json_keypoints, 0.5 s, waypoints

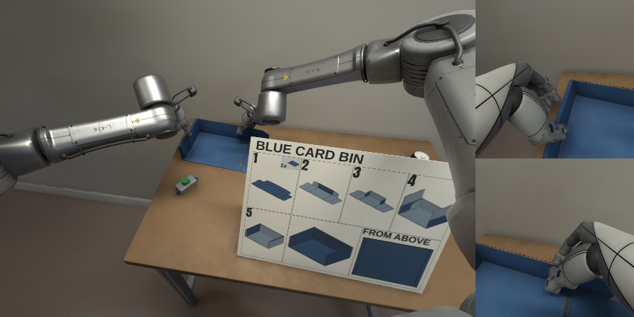R 748 -111 891, 16 47 -87, 91 -41 -6, 0, tips 19 45 120, 20 59 123, 7 48 68, -11 47 60. L 731 71 931, 2 -30 -95, -95 -31 8, 39, tips 14 -23 134, 25 -79 135, 7 -79 135, -11 -79 131. Base. Head -9 47. Camera 136 -12 1406, 67 -10 -73, -15 -99 0
{"right": {"points": [729.2, -167.9, 994.6, 738.8, -107.1, 891.1, 757.1, -115.2, 890.0], "thumb": [19.0, 45.5, 120.4], "index": [19.7, 59.3, 122.7], "middle": [6.6, 48.2, 67.9], "ring": [-10.8, 46.6, 60.2]}, "left": {"points": [729.0, 107.4, 1045.5, 702.9, 62.0, 933.5, 759.1, 80.1, 928.8], "thumb": [14.1, -23.1, 133.5], "index": [24.6, -78.5, 135.2], "middle": [6.6, -78.7, 135.2], "ring": [-11.0, -79.3, 131.3]}, "base": [0.0, 0.0, 0.000], "head": [-0.151, 0.820]}

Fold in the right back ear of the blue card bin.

{"right": {"points": [741.6, -172.4, 990.8, 751.8, -111.5, 887.3, 770.0, -119.7, 886.2], "thumb": [21.1, 68.8, 107.8], "index": [24.5, 35.3, 105.6], "middle": [6.6, 47.0, 69.5], "ring": [-10.8, 46.5, 60.3]}, "left": {"points": [756.8, 110.5, 1044.2, 713.5, 68.7, 935.5, 777.2, 65.6, 930.2], "thumb": [14.0, -20.6, 134.0], "index": [24.6, -80.1, 135.2], "middle": [6.6, -79.1, 135.2], "ring": [-11.0, -80.8, 131.4]}, "base": [0.1, -0.2, 0.000]}
